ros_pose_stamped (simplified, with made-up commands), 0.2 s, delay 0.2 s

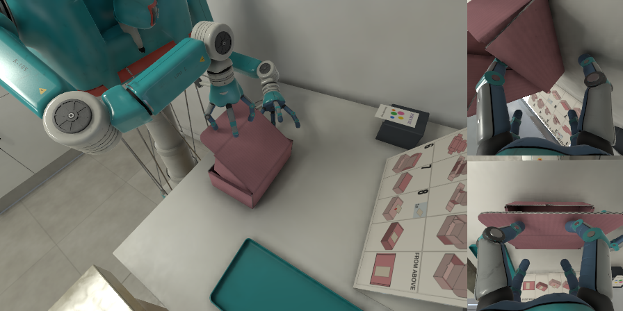R 410 -6 203, 10 0 -99, 70 71 7, 83, tips 0 -48 123, 48 0 123, 0 48 123, -48 0 123. L 462 157 74, 58 -69 -44, -29 32 -90, 126, tips 0 70 123, 70 0 123, 0 -70 123, -69 0 123. Base. Camera 720 -349 605, -45 47 -76, 80 59 -11
right_pose: {position: {x: 0.4098, y: -0.0060, z: 0.2033}, orientation: {x: 0.378, y: 0.924, z: 0.020, w: 0.046}}
right_gripper: {position: 0.0833}
right_thumb: {thumb_x: 0.0000, thumb_y: -0.0484, thumb_z: 0.1227}
right_index: {index_x: 0.0482, index_y: 0.0000, index_z: 0.1232}
right_middle: {middle_x: 0.0000, middle_y: 0.0483, middle_z: 0.1231}
right_ring: {ring_x: -0.0482, ring_y: 0.0000, ring_z: 0.1233}
left_pose: {position: {x: 0.4619, y: 0.1573, z: 0.0743}, orientation: {x: -0.297, y: 0.794, z: -0.500, w: 0.179}}
left_gripper: {position: 0.1261}
left_thumb: {thumb_x: 0.0000, thumb_y: 0.0699, thumb_z: 0.1234}
left_index: {index_x: 0.0704, index_y: 0.0000, index_z: 0.1228}
left_middle: {middle_x: 0.0000, middle_y: -0.0696, middle_z: 0.1229}
left_ring: {ring_x: -0.0694, ring_y: 0.0000, ring_z: 0.1229}
base: {forward: 0.0000, left: 0.0000, turn_left: 0.000}

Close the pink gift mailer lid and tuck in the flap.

right_pose: {position: {x: 0.4051, y: -0.0056, z: 0.1921}, orientation: {x: 0.378, y: 0.924, z: 0.023, w: 0.057}}
right_gripper: {position: 0.0837}
right_thumb: {thumb_x: 0.0000, thumb_y: -0.0483, thumb_z: 0.1236}
right_index: {index_x: 0.0502, index_y: 0.0000, index_z: 0.1223}
right_middle: {middle_x: 0.0000, middle_y: 0.0486, middle_z: 0.1231}
right_ring: {ring_x: -0.0486, ring_y: 0.0000, ring_z: 0.1233}
left_pose: {position: {x: 0.4609, y: 0.1583, z: 0.0706}, orientation: {x: -0.293, y: 0.797, z: -0.496, w: 0.183}}
left_thumb: {thumb_x: 0.0000, thumb_y: 0.0692, thumb_z: 0.1235}
left_index: {index_x: 0.0674, index_y: 0.0000, index_z: 0.1238}
left_middle: {middle_x: 0.0000, middle_y: -0.0701, middle_z: 0.1237}
left_ring: {ring_x: -0.0700, ring_y: 0.0000, ring_z: 0.1237}
